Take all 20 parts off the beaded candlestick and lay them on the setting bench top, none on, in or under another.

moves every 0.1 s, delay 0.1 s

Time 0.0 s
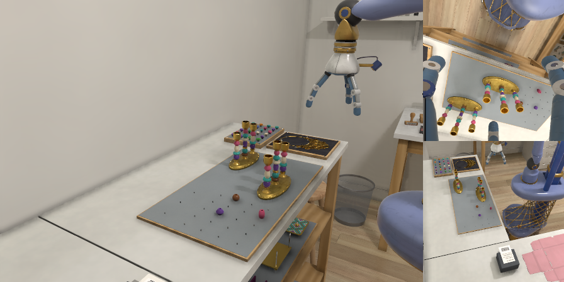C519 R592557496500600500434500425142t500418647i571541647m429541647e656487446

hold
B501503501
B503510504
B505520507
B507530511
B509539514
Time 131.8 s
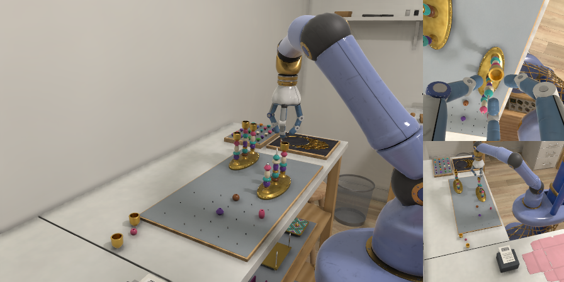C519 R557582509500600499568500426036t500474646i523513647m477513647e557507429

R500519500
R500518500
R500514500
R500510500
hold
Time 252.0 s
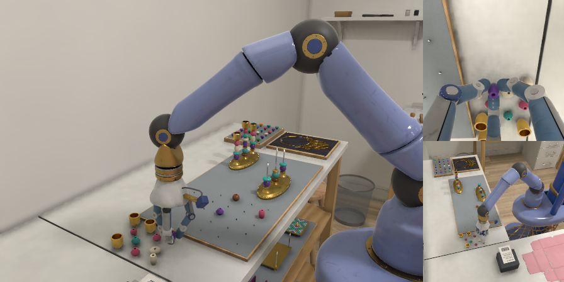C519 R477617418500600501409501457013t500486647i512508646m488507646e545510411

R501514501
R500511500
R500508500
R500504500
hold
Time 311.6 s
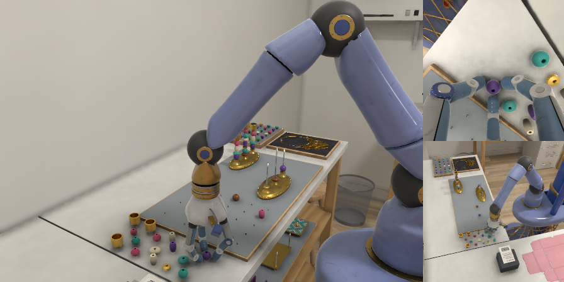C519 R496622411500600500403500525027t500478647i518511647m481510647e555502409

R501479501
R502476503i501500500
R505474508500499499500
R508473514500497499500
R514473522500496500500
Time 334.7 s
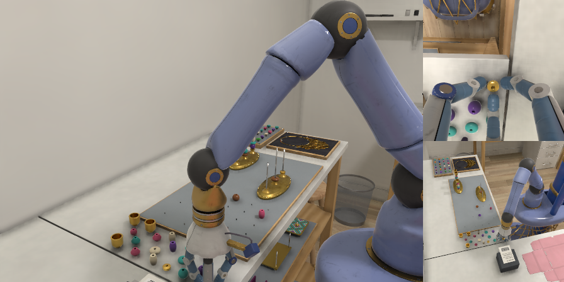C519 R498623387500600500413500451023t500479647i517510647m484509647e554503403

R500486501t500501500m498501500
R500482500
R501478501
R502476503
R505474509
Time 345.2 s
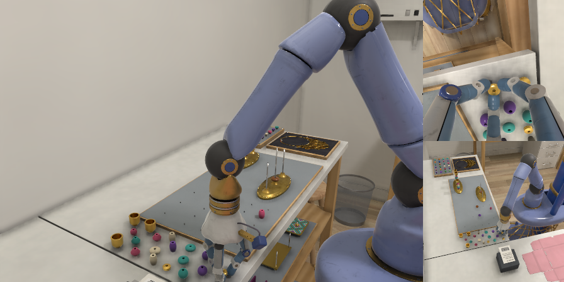C519 R506623396500600500403500475014t500486646i513508646m487508646e559499406

hold
Rt500504498i495498498m504497498
Rt500501499i498499499m501499499
Rt500499500i501500500m499500500
Rt500499500i501501500m499501500
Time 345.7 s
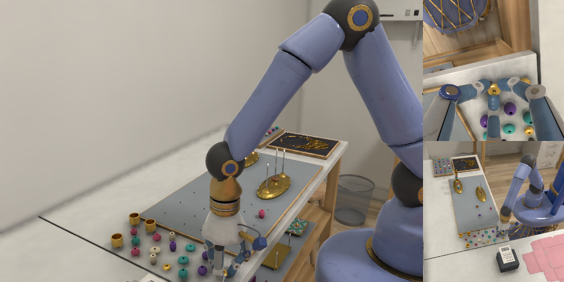C519 R506623396500600500403500475015t500486646i513508646m486508646e559499406

Rt500498500i502501500m499501500
Rt500497500i502501500m498501500
Rt500497500i503502500m497502500
Rt500497500i502501500m498501500
hold
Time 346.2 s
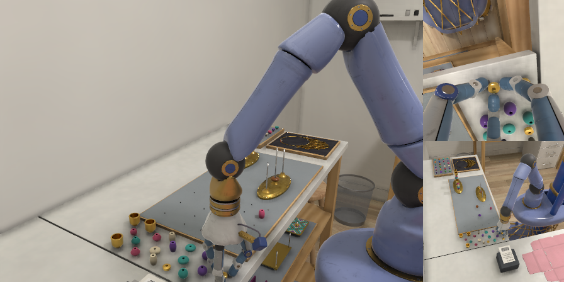C519 R506623396500600500403500475022t500482646i517510647m484510646e559499406

Rt500498500m499500500
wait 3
R500496501
R500492501
R500486500
R500482499
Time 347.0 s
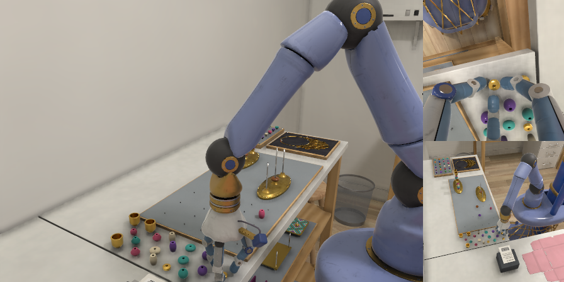C519 R506621396500600500403500475024t500480646i517510647m483510646e560499406

R500478500
R501475503
R505472509501502500500
R508470516501504502500i501500500
R512470525500506503500
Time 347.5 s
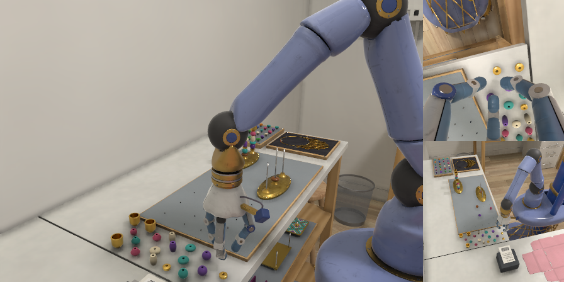C519 R507608399499600501403499476025t500480646i517510647m483510646e569494405

R516471533501507504500t500499500i501501500m499501500
R519472538501508506500
R520474542501510507500t500498500i501501500m498501500
R521477544502511507500
R521480545502512507500i502501500
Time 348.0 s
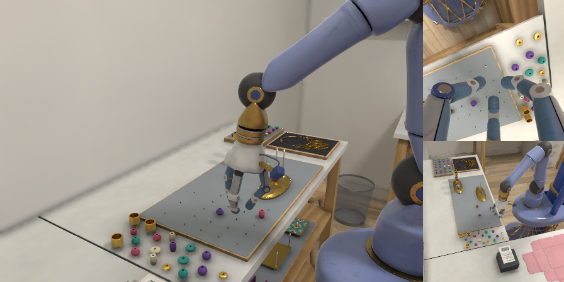C519 R516592418487599503401488492028t500478647i518511647m481511646e590488401

R522482545502513507500t500499500
R522483546502513508500t500499500m499501500
R522485547502514509500
R523487547502514509500
R523488547502513508500
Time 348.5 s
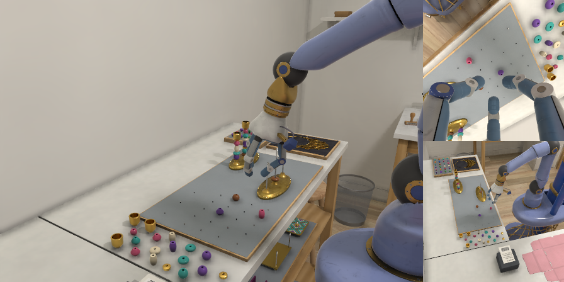C519 R527583444473596509405472515031t500477647i520512647m480512646e603487396

R523489547502513508500
R523491547502513508500
R523493548503512508500
R522495547502511507500
R521496546502511506500
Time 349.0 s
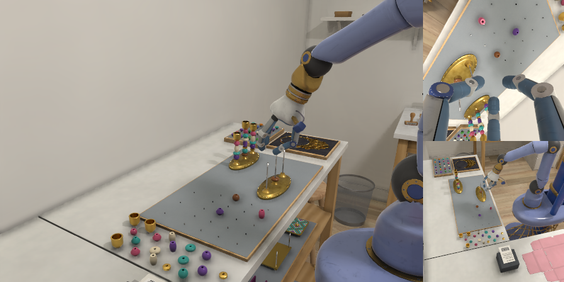C519 R539578470462590519417457535031t500477647i520512647m480512647e606487396

R520499543502509505500
R519502539501507504500
R516505533501505503500
R512508527501503502500
R508512518
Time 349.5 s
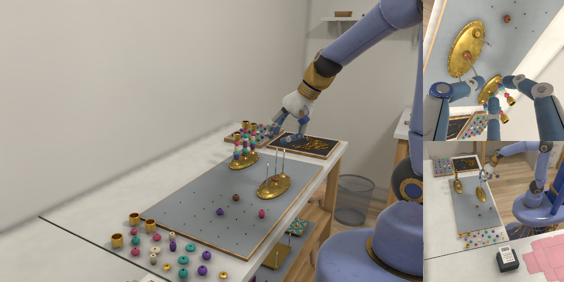C519 R548579491458587525426451545031t500477647i520512647m480512647e600488405

R504515510501501500500
R502517503
R501518500
R500519500
R500519500
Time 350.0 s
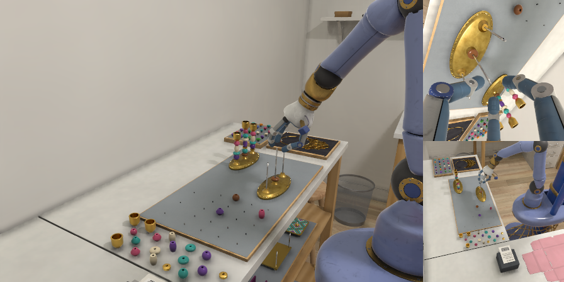C519 R550588495458587527426450545031t500477647i520512647m480512647e595489412

R500519500
R500519500
R500519500
R500519500
R500519500
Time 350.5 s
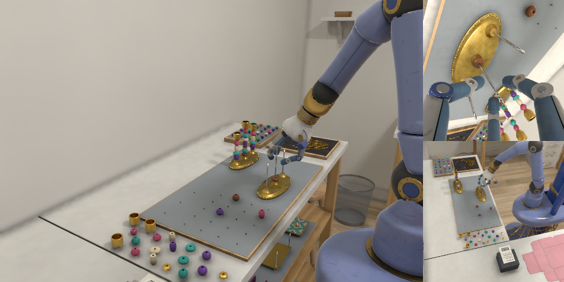C519 R550598495458587527426450545031t500477647i520512647m480512647e591490418

R501519500
R501519500
R500519500
R500519499
R500517499
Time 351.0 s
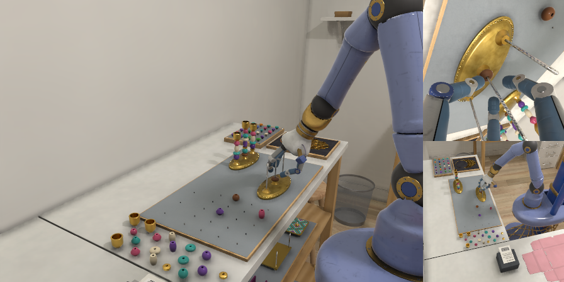C519 R550609495458587526426450545031t500477647i520512647m480512647e588493425

R500513500
R500509500
R500505500
hold
hold
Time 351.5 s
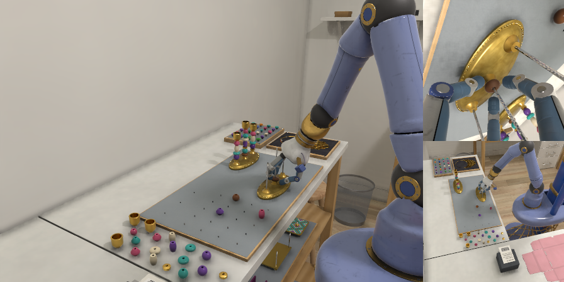C519 R550614495458587527426450545031t500477647i520512647m480512647e586495430

hold
R499500500t500501499i498499499m501499499
R499501500t500504499i495497498m505497498
R499502501t500504500i497498500m503498500
R499502501t500502499i497498499m502498499
Rt500502499i497498499m503498499
Rt500503499i496498499m504498499
